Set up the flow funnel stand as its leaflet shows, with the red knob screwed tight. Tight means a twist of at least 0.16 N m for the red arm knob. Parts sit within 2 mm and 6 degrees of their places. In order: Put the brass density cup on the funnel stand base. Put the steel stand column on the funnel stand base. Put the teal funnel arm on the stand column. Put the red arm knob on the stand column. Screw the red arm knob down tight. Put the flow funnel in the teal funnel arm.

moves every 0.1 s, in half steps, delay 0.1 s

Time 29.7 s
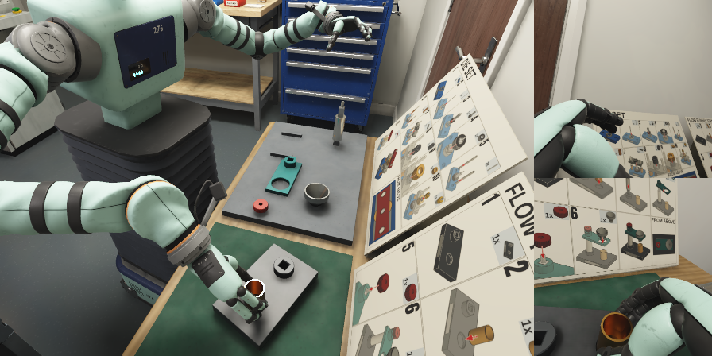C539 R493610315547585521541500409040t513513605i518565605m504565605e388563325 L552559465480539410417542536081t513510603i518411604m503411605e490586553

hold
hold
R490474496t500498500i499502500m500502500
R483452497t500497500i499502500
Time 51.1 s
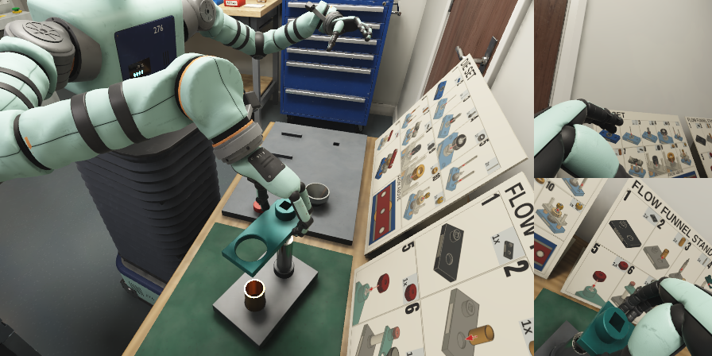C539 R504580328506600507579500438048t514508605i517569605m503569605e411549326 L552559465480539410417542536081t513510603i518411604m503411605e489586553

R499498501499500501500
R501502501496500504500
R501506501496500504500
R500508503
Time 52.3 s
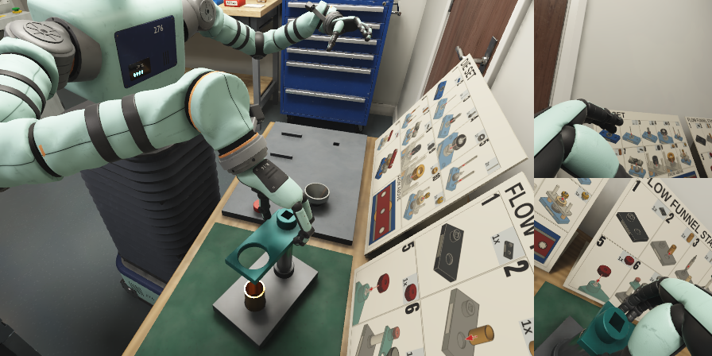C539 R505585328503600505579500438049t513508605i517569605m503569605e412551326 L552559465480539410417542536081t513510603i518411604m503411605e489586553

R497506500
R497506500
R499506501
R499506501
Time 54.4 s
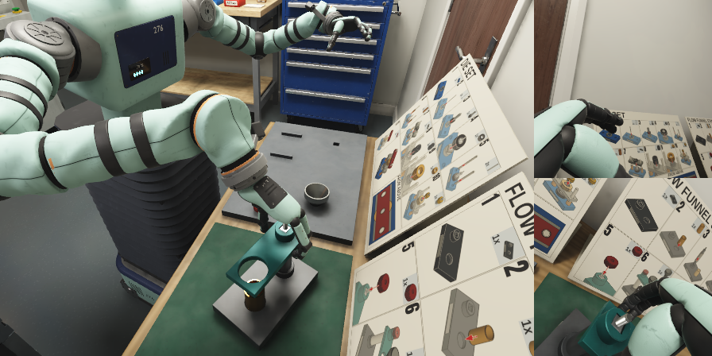C539 R505592328503600504578501437055t512504605i517572605m503572606e412555326 L552559465480539410417542536081t513510603i518411604m503411605e489586553

Rt500495500
Rt501499500i500503500m500502500
R497482500t501497500i500505500m500505500
R497460500t501494500i500507500m500507500
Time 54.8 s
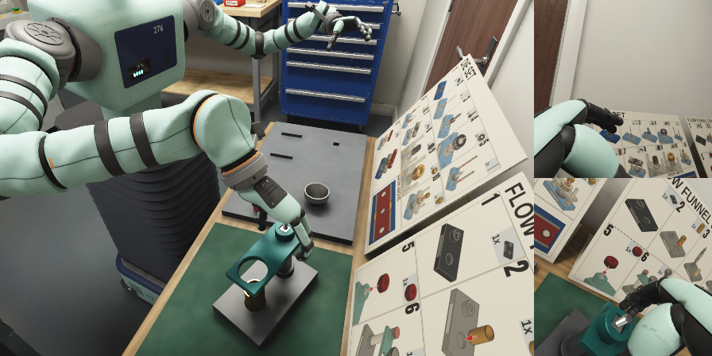C539 R505591328503600504578501437067t513499605i518579606m503578606e412554326 L552559465480539410417542536081t513510603i518411604m503411605e489586553

R493446516499496499500
R487444538499490499500
R483464562499480501500t500499500
R481494582499472501500
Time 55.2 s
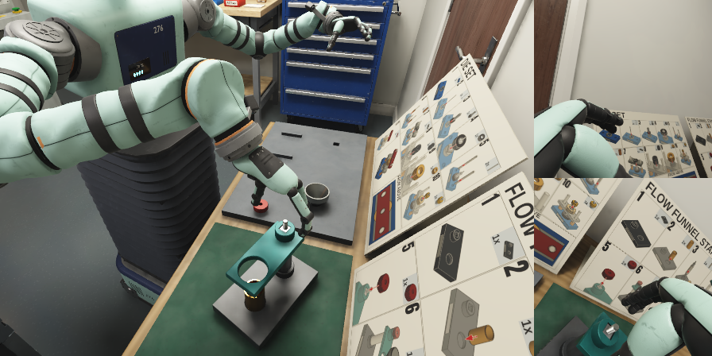C539 R503581336503600503583500444079t513493604i518585605m503585606e411549326 L552559465480539410417542536081t513510603i518411604m503411605e489586553

R479516589499466501500
R479524586499464501500
R481530582499464501500
R481538582499464501500
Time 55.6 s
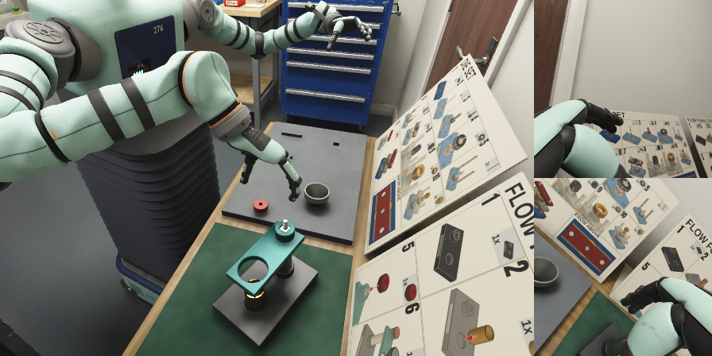C539 R499586355501600501594499467079t513493604i518585605m503585606e411553326 L552559465480539410417542536081t513510603i518411604m503411605e489586553

R482542572499468501500
R485544561499472501500
R489544542499480501500
R493540524500488500500
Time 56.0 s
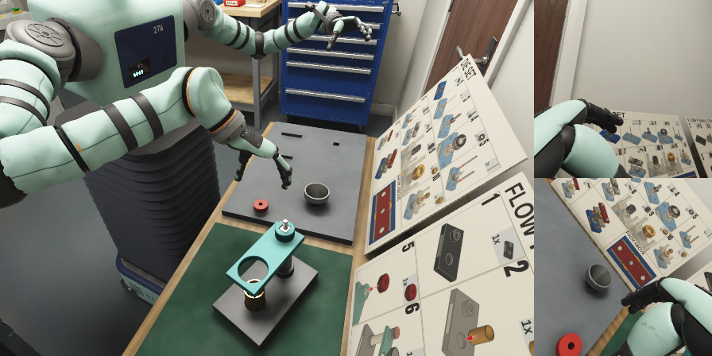C539 R496596368500600500599500487079t513493604i518585605m503585606e412559327 L552559465480539410417542536081t513510603i518411604m503411605e489586553

R496526510
R497508503
R497500500
hold
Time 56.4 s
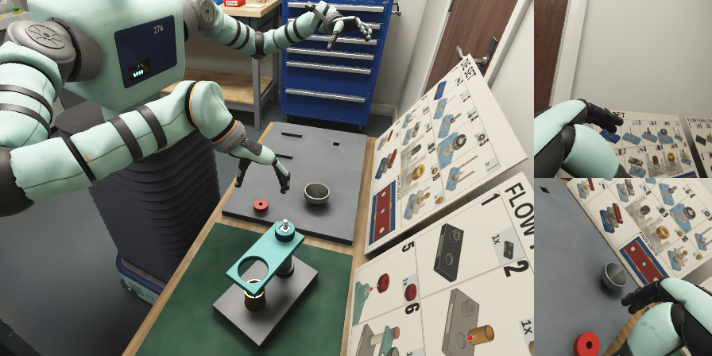C539 R496600369500600500599500490079t513493604i518585605m503585606e412562328 L552559465480539410417542536081t513510603i518411604m503411605e489586553

hold
Rm500499500
Rt500499500i499501500m500485497
Rt500498499i497503499m501462484
Rt500497499i496503499m501457468
Rm502468465
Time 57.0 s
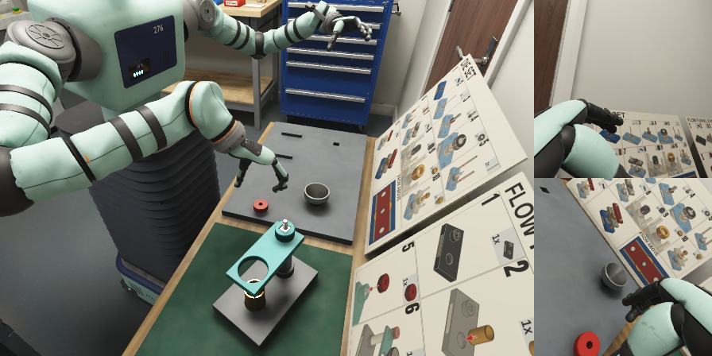C539 R496600369500600500599500490065t513491604i515587605m504551592e412562328 L552559465480539410417542536081t513510603i518411604m503411605e489586553

Ri498502499m501485474
Rm501496488
Rt500499500m500498494
Rm500500495
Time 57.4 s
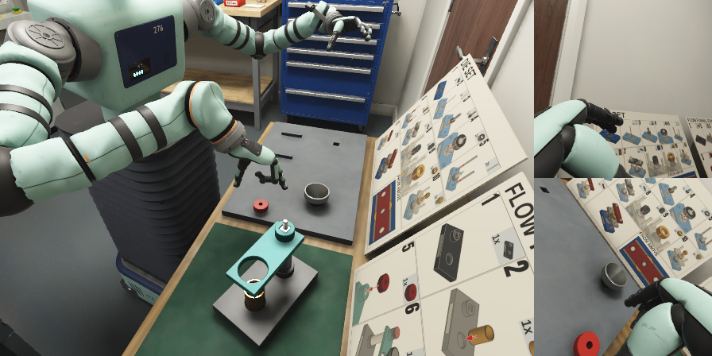C539 R496600369500600500599500490060t513490603i513588604m505537566e412562328 L552559465480539410417542536081t513510603i518411604m503411605e489586553

R497502500t500507501i500497501
R497520500t500512501i500491501m500500498
R497536500t500512501i500488501
R497546500t500512500i500489500
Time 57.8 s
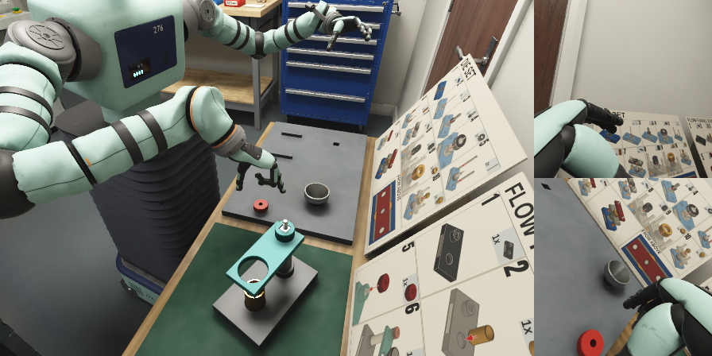C539 R496605369500600500599500490046t513500605i513579607m505537562e411565328 L552559465480539410417542536081t513510603i518411604m503411605e489586553

R499546499t500512500
R497536500t500506500i500494499
R497524500t500506500i500497500
R497510500t500504500i500496500
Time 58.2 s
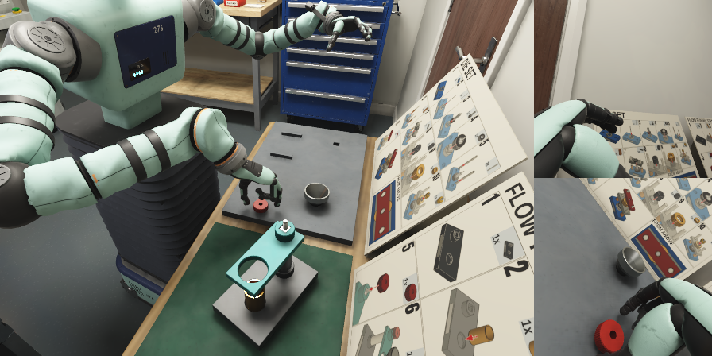C539 R496614369500600500599500490032t513509605i513571606m505537562e410570330 L552559465480539410417542536081t513510603i518411604m503411605e489586553

Ri500496500
R497498500
Rt500509499i500489499m500500498
Rt500501500i500498500m500499500
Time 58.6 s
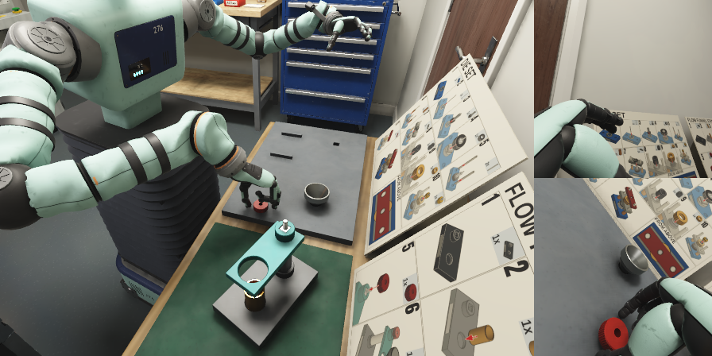C539 R495614369500600500599500490025t513514604i513566605m505537562e410570330 L552559465480539410417542536081t513510603i518411604m503411605e489586553

Rt500499500
Rt500502500i500497500m500500501
Rt500509500i500490500
Rt500512500i500488500
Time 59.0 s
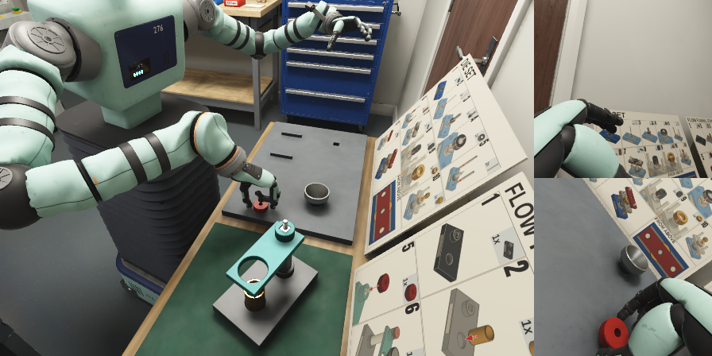C539 R495614369500600500599500490019t513517604i513561605m505536562e410570330 L552559465480539410417542536081t513510603i518411604m503411605e489586553

Rt500502500i500498500
Rt500504499i500495498m500500499
Rt501508498i501491497m500500497
Rt501510497i501490497
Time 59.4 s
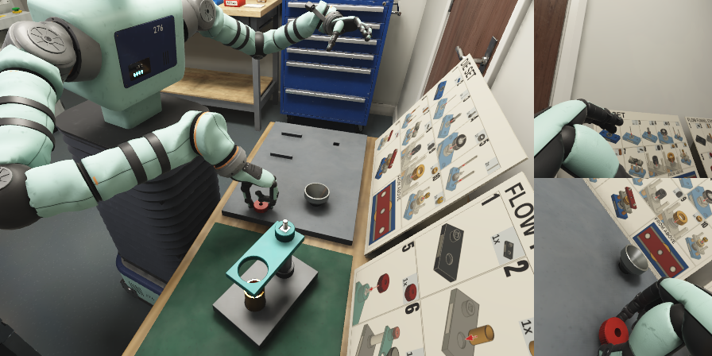C539 R495614369500600500599500490016t513519605i513558605m505537561e410570330 L552559465480539410417542536081t513510603i518411604m503411605e489586553

Rt501512497i501489497m500500497
Rm500500497
hold
Rt500511498m500500497
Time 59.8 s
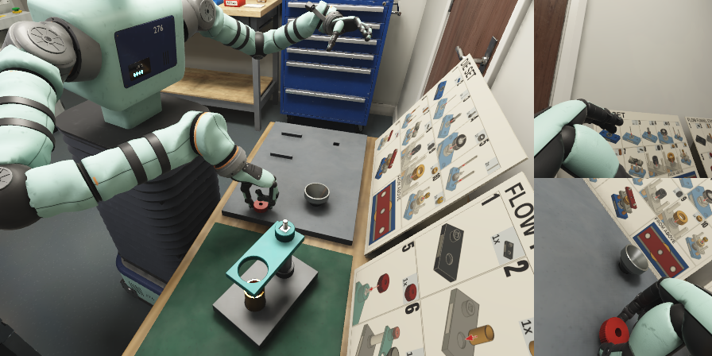C539 R495614369500600500599500490015t513520604i512558605m505537557e410570330 L552559465480539410417542536081t513510603i518411604m503411605e489586553

hold
hold
R499486499m500500498
R500468497
R500454492500492500500
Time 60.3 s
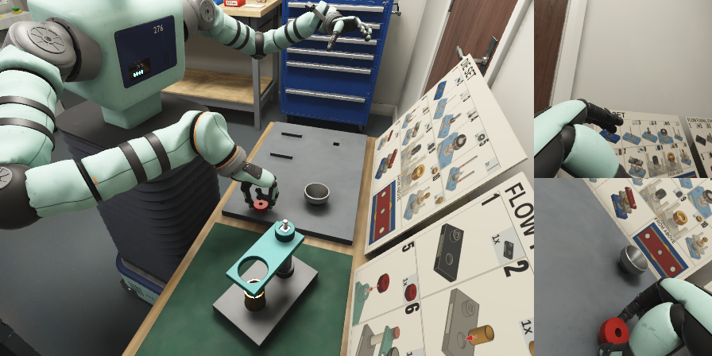C539 R496612369500600500599500490015t513520604i512558605m505537555e410569329 L552559465480539410417542536081t513510603i518411604m503411605e489586553

R501448484500478500500m500501498
R504448476500468500500
R506452472500466500500
R506456472501466499500
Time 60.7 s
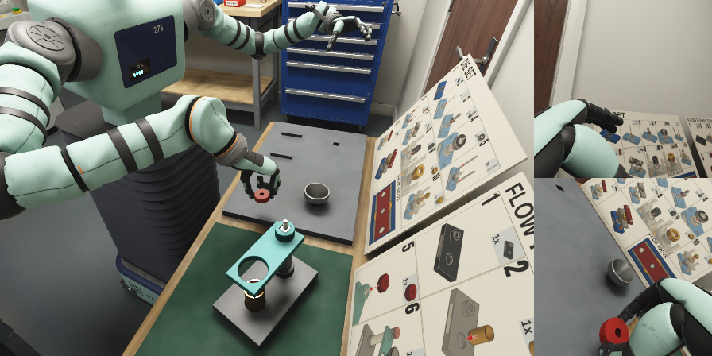C539 R497602365500600499600500507015t513520604i512558605m505538553e408561327 L552559465480539410417542536081t513510603i518411604m503411605e489586553

R506460472501464499500
R506464469500464500500
R506464469500466500500
R506466469500466500500
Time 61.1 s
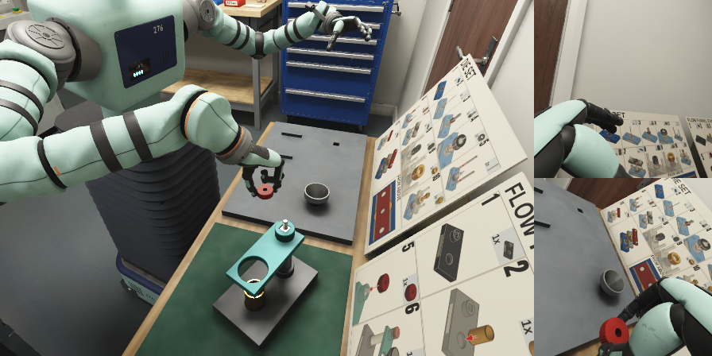C539 R498594358500600500594500533015t513520604i512558605m505538553e408557326 L552559465480539410417542536081t513510603i518411604m503411605e489586553

R507468470500464500500
R507468470499464499500
R506468469499464499500
R506468469500464500500
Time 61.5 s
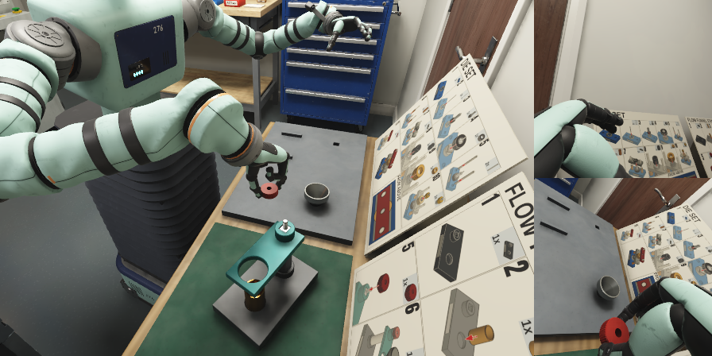C539 R500587352501600500582499557015t513520604i512558605m505538553e412555326 L552559465480539410417542536081t513510603i518411604m503411605e489586553

R506470469500466500500
R507470467499466499500
R508470466499464499500t499511498
R507470465500464500500
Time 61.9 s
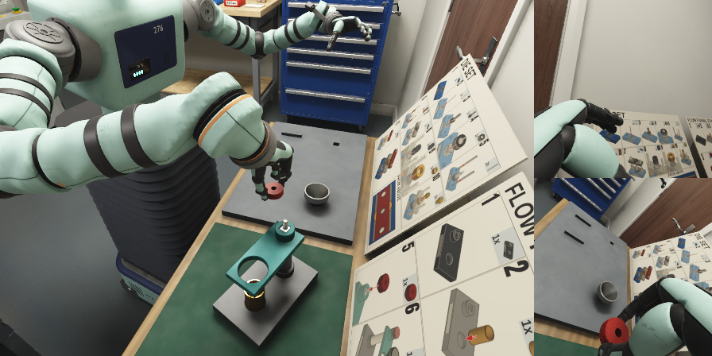C539 R502581344501600501564499577015t513520604i512558605m505538553e419553329 L552559465480539410417542536081t513510603i518411604m503411605e489586553

R507472462500466500500
R508476458497466500500
R511482452497466500500
R510498462497474500500
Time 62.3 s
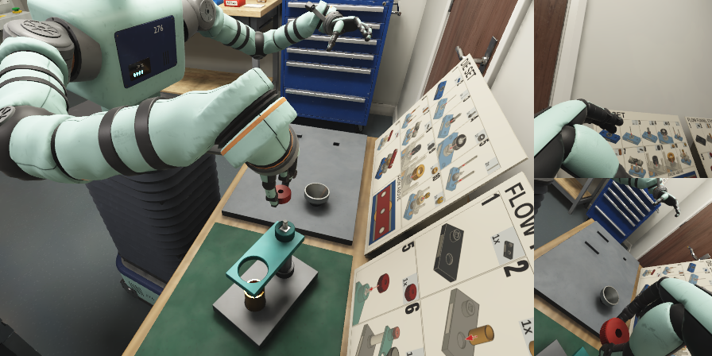C539 R504576335501600501540498591015t512520605i512558605m505538553e432547334 L552559465480539410417542536081t513510603i518411604m503411605e489586553

R504516479497486500500
R499516490499494501500
R496506496
hold
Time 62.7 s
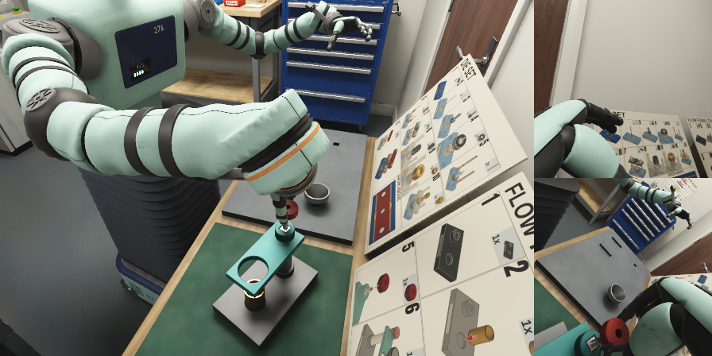C539 R506578331501600502531498595015t512520605i512558605m505538553e437547338 L552559465480539410417542536081t513510603i518411604m503411605e489586553

R496498501499500499500
hold
hold
R496500501499500501500
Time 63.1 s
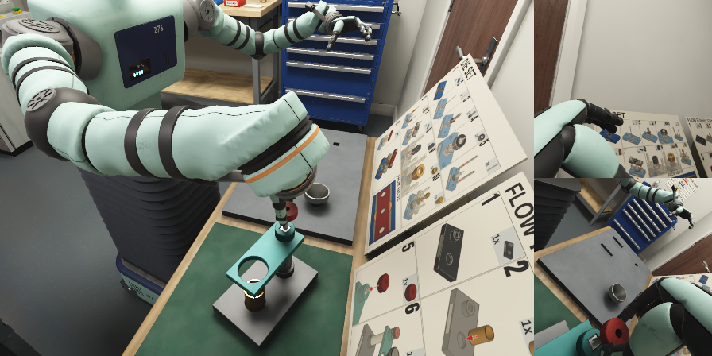C539 R506579331501600501530499595015t512520605i512558605m505538553e436547337 L552559465480539410417542536081t513510603i518411604m503411605e489586553

R494504500494500503500
R493506501
R496506501
R496504501
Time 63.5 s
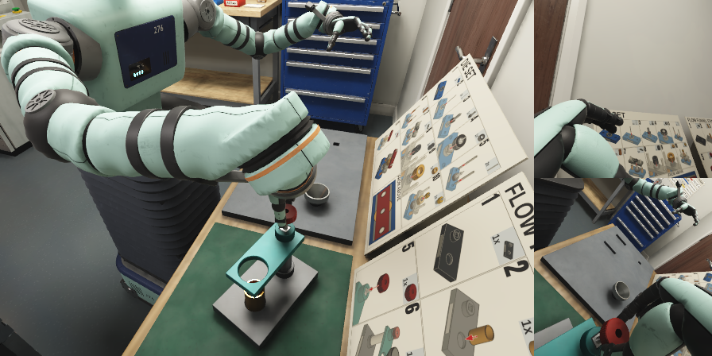C539 R505580330500600498530502595015t512520605i512558605m505538553e436548337 L552559465480539410417542536081t513510603i518411604m503411605e489586553

R496504501
R497506500t501512497i502490498
R497506500
R496504501
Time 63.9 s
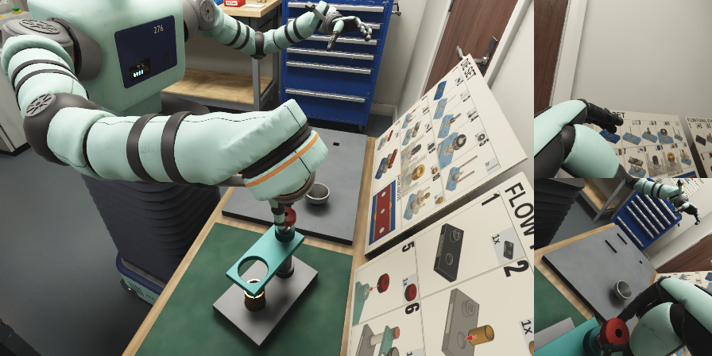C539 R505582330500600498530501595015t512520605i513558605m505538553e436548337 L552559465480539410417542536081t513510603i518411604m503411605e489586553

R496504501
hold
R499500501
R497500503
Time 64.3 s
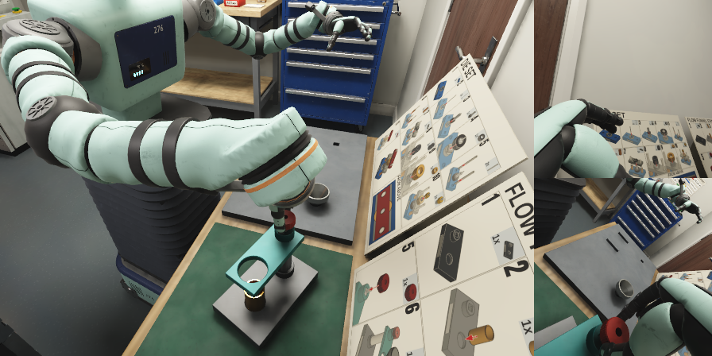C539 R505583330500600498530502595015t512521604i513558605m505538553e436549337 L552559465480539410417542536081t513510603i518411604m503411605e489586553

R497500503
hold
R497500500
hold
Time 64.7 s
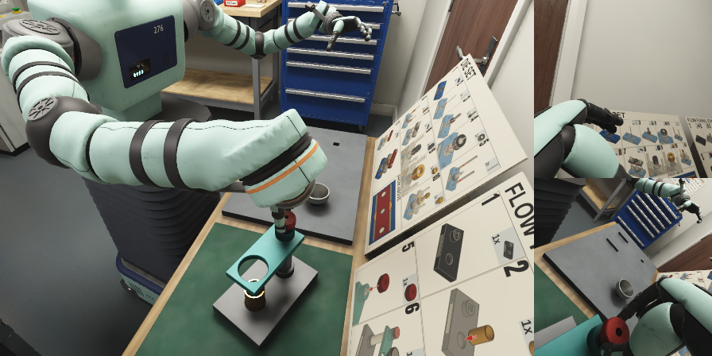C539 R505584330500600498530501595015t512521604i513559605m505538553e436549337 L552559465480539410417542536081t513510603i518411604m503411605e489586553

hold
R496500501499546501500
R496500501500594500500
R494500500500610497500
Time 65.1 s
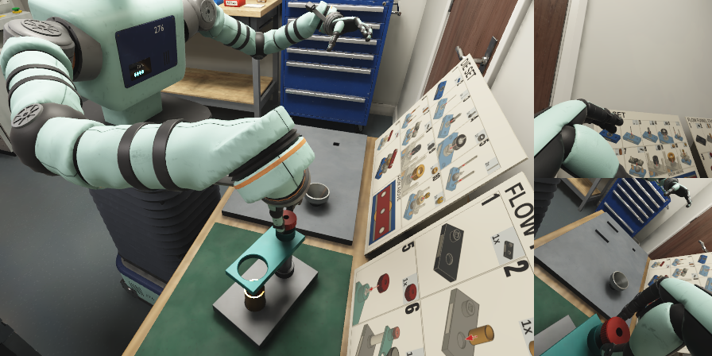C539 R506584331499600498561503579015t511520604i513558605m505538553e425552331 L552559465480539410417542536081t513510603i518411604m503411605e489586553

R494500500499610496500t503511498e415508466
R496500501500610497500
R499500501500610497500
R500500503500610497500
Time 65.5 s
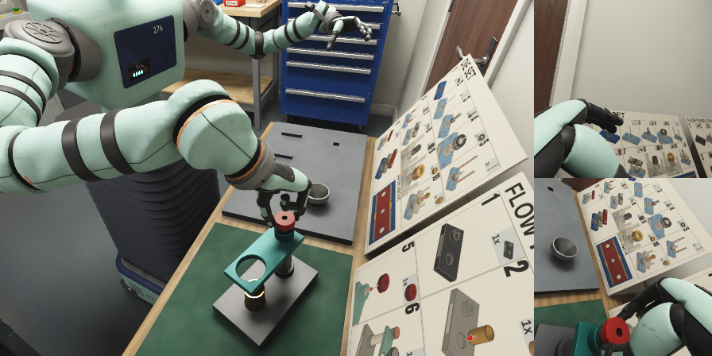C539 R505584331498600498600502509015t511520604i513558605m505538553e411550326 L552559465480539410417542536081t513510603i518411604m503411605e489586553

R499502501499610496500
R499502501499610496500
R499500501500610497500
R500502500499610499500
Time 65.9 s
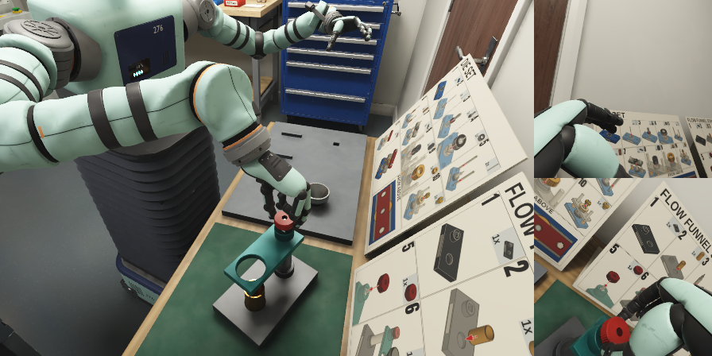C539 R506584331499600499574500433015t512521604i513559605m505538553e416544327 L552559465480539410417542536081t513510603i518411604m503411605e489586553

R500502500499612499500
R497500500497612500500
R499500499497604500500
R499500499497564500500
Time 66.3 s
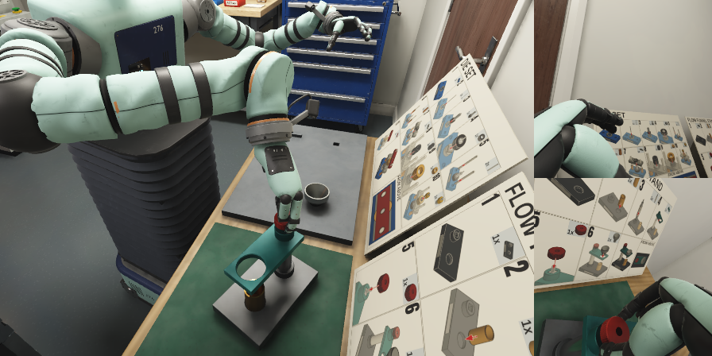C539 R506584331500600499502499400015t512521604i513558605m505538553e433538335 L552559465480539410417542536081t513510603i518411604m503411605e489586553

R497500500497522500500
Rt503511497
hold
hold
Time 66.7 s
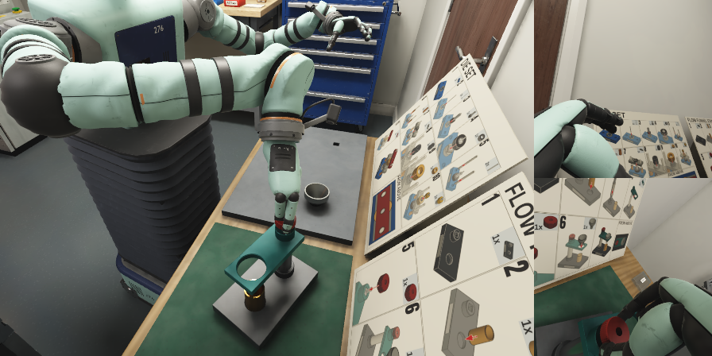C539 R506584331500600498492498400015t513521604i513559605m505538553e435537337 L552559465480539410417542536081t513510603i518411604m503411605e489586553

R497496497503502500500t501506499i500494499
R496494496503494500500t499500500i500499500
R496496499503454500500t499499500i500501500
R497498500501412499500t499499500i500502500
